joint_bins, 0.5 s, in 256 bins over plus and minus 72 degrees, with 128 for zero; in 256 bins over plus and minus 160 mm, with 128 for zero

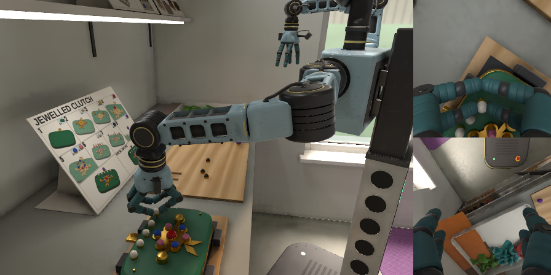R joints -1 140 24 114 -36 84 123, 365 -247 327, 0 0 -100, 0 100 0, 112, tips 19 -66 131, 19 66 131, -19 66 131, -19 -66 131. L joints 89 111 -100 89 -83 75 -143, 293 625 59, 12 -7 -99, -49 -87 0, 0, tips 19 6 108, 19 -7 108, -19 -13 109, -19 13 109. Torso joints 629. Base. Camera -167 1001 476, 58 -73 -36, -78 -62 0

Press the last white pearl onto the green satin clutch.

128 128 128 128 128 128 128 255 128 128 128 128 128 128 128 128 128 128 128 128 128 127 127 127 128 126 128 0 128 128 128 128 128 128 128 128 128 128 128 128 128 128 128 128
